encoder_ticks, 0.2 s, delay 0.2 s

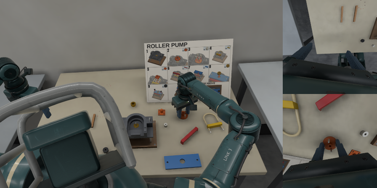R joints 94 26 -101 72 -83 82 2, 560 -150 19, 0 1 -100, -69 73 0, 38. L joints 28 111 -1 121 122 -103 30, 275 389 222, 0 0 -100, 0 -100 0, 110. Torso joints 269. Base. Camera -113 -195 814, 67 25 -70, 27 -96 -7
3123,2348,900,2872,1100,2985,2069,38,2368,3315,2038,3430,3434,876,2385,110,269,0,0,2048

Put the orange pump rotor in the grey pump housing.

3197,2346,939,2919,1141,3064,2089,28,2369,3315,2038,3430,3434,876,2385,110,269,0,0,2048
